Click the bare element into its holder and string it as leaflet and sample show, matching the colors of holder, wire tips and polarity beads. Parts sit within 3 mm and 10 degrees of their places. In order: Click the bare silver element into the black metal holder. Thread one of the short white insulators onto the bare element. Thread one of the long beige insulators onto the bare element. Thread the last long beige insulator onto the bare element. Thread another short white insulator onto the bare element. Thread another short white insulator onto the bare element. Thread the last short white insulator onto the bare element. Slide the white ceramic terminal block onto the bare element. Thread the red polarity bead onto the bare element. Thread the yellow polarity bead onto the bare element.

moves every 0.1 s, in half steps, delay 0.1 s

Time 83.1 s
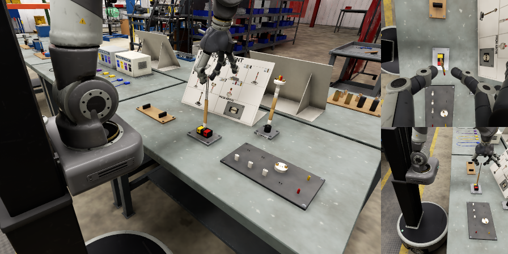C530 R515559448489596524573492568026t500474676i530621660m500524678r470619661e446456379

R502500493
R506500489r500501499
R514500482i500501499
R520498477
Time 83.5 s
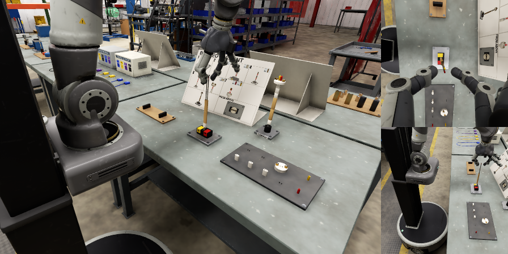C530 R516559447489596524573492568026t500474676i530624658m500524678r470624657e446456379

R519498476
R514498482
R508498488
hold
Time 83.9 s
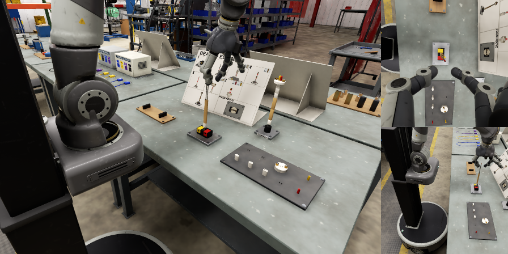C530 R520559443489596524573492568026t500474676i530625657m500524678r470624657e447456379

hold
hold
R502504496t500501500m500498500
R505506490t500504499i500497503m500494498r500497503
R507510483t500501500i500500501m500499500r500501500
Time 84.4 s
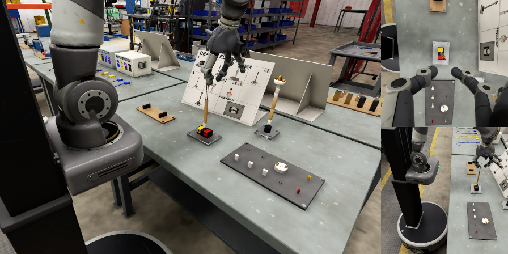C530 R521559443489596524573492568026t500474676i530625657m500524678r470624657e448456379

R509514476t500503499i500498502m500495498r500498502
R513520470t500501501i500501499m500501501r500501499
R518526463t500502500i500500499m500498500r500499500
R521534455t500504499i500498502m500494498r500498501
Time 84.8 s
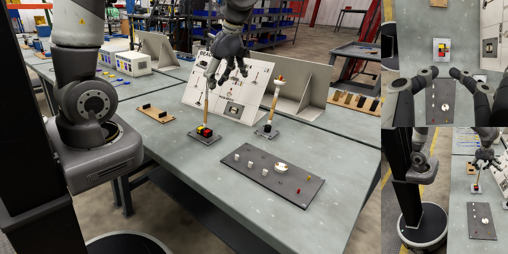C530 R523562439489596524573492568019t500476675i530622659m500519677r470622660e449456379

R523542450t500500501i500504496m500501500r500505496
R523546450t500499500i500505496m500503501r500505496
R524548452r500505496
R524550455t500499500m500502501r500504496
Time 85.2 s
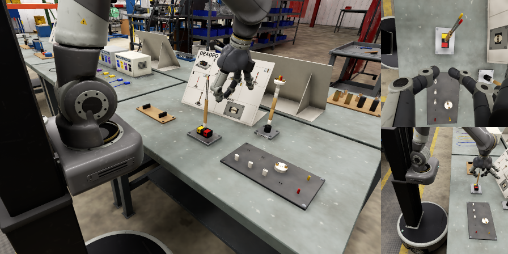C530 R529570429488596524573492568018t500478676i530623658m500519677r470621660e454457380

R525552459r500502498
R525554459r500502498e563524535
R524556460r500504496
R521556463
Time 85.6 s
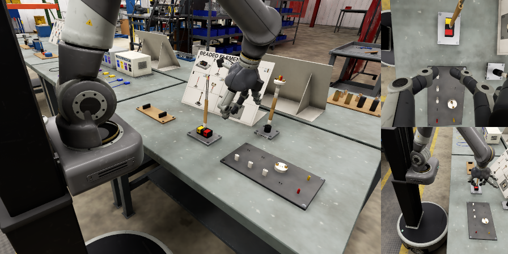C530 R535583419488596524573492568021t500477676i530625657m500521678r470622660e465461384

R518556463
R517558464
R516560467
R515564471
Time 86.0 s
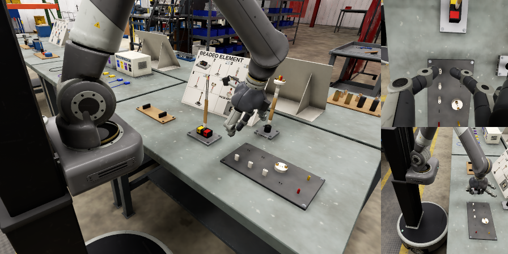C530 R539596411488596524573492568021t500477676i530625657m500521678r470622659e475465386

R511566477
R505560488
R500552494
R497540497
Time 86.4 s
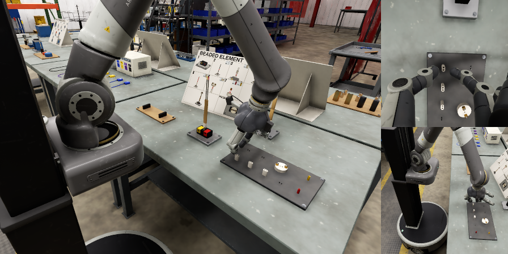C530 R542608408488596524573492568021t500477676i530625657m500521678r470622659e483469388

R497532497
R499520498
R499512498
hold
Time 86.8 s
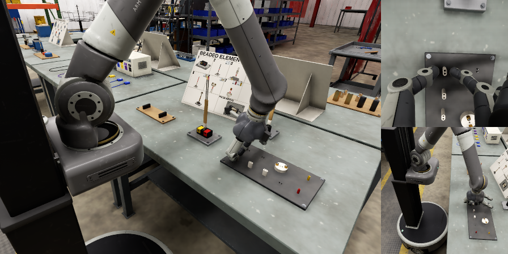C530 R542615408488596524573492568021t500477676i530625657m500521678r470622659e488472388

hold
hold
Rt500503500m500496500r500503498
Rt500504500m500495500
Rt500504500m500495500
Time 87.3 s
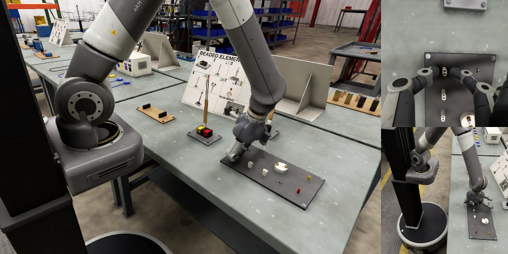C530 R542616408489596524573492568020t500477676i530625657m500520678r470623659e488473388

Rt500504500m500495500
Rt500504500m500495500
Rt500504500m500495500
Rt500504500m500495500
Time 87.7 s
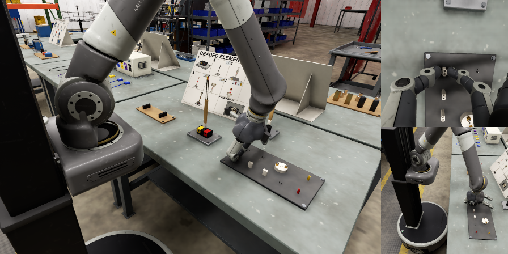C530 R542616408489596524573492568008t500482676i530625657m500513678r470625657e488473388

Rt500499500m500499499
Rt500502499i500498502m500494497r500498502
Rt500505498i500493506m500491496r500493506
Rr500493506
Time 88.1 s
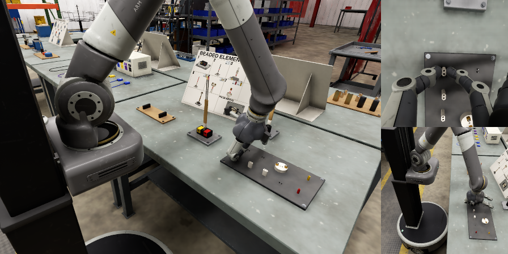C530 R542616408489596524573492568006t500483676i530625657m500512678r470624657e488473388

Ri500492506r500492506
Ri500492506r500492506
Ri500492506r500492506
Ri500492505r500492505
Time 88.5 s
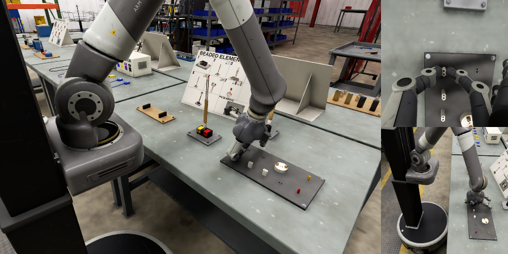C530 R542616408489596524573492568004t500484675i530615665m500511678r470615665e488473388

Ri500492505r500492505
R497496497i500492505r500492505
R497490497i500492505r500492505
R499480498i500493504r500492504
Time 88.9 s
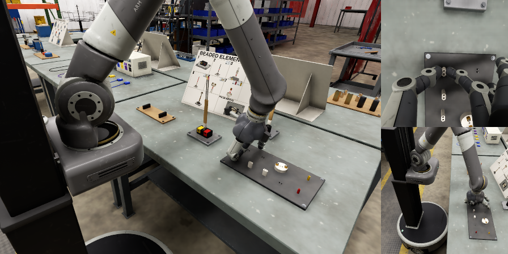C530 R542616408489596524573492568004t500484675i530606671m500511678r470605671e487472388

R499470498
R499460498
R497450500i500498500r500496501
R492440507
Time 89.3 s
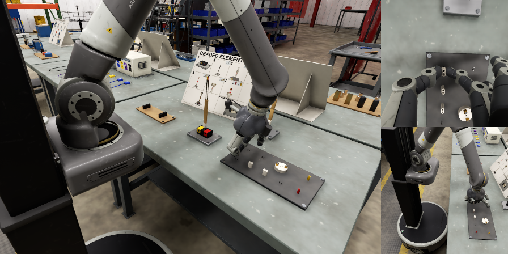C530 R542609408489596524573492568004t500484675i530599675m500511678r470597675e483469387

R491432514i500498501r500498501
R489430518i500497501
R489432521
R486432526
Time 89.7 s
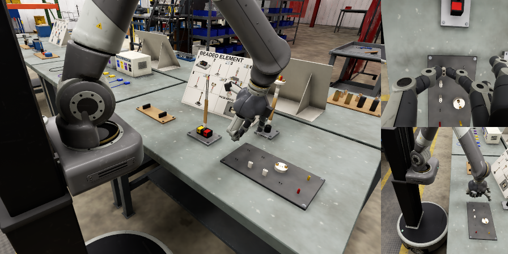C530 R540594411489597524573491568004t500484675i530596676m500511678r470595676e472464385

R484434527
R483436529
R483436529
R483436529
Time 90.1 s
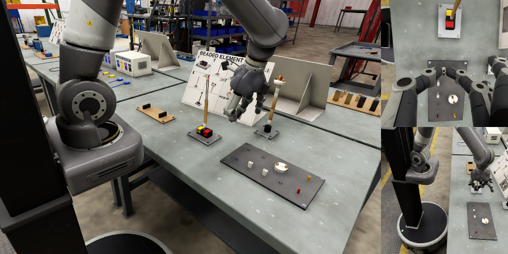C530 R537579417489597524573491568004t500484675i530594676m500511678r470595676e462460382

R484436527
R484434530
R484434533
R482436534
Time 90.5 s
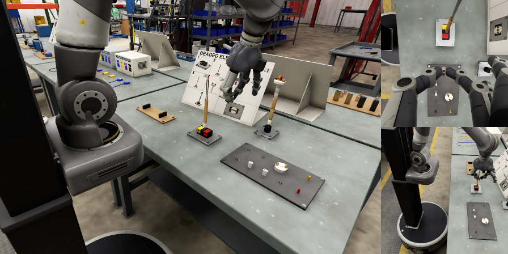C530 R533565424489597524573492568004t500484675i530594676m500511678r470595676e454457380

R476444537
R466456543
R457472548
R457488545
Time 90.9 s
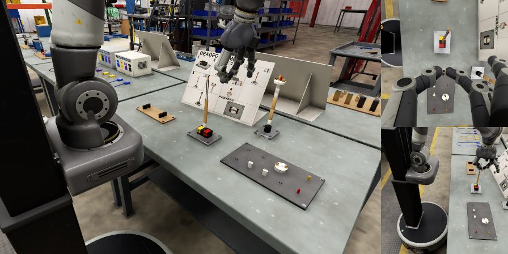C530 R528552433489597524573492568004t500484675i530594676m500511678r470595676e448456377

R462498539
R468504531
R474506522
R483504515
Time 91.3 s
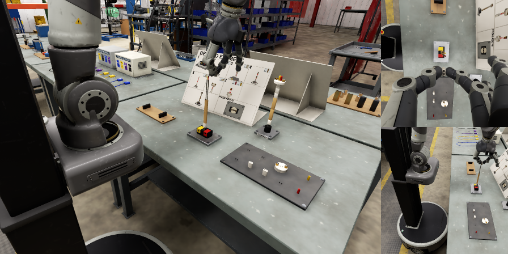C530 R520551442489597523573492568004t500484675i530594676m500511678r470595676e445456376

R488502508
hold
hold
hold
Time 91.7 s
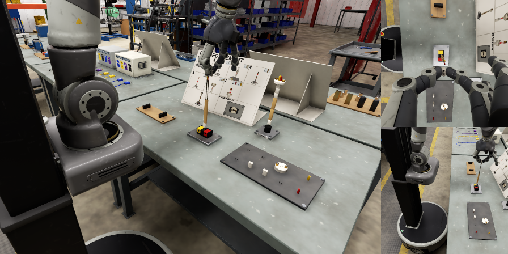C530 R518551445489597524573492568004t500484675i530594676m500511678r470595676e444456376

R499500498
R497500500
R496500501
R495500504
R495500504
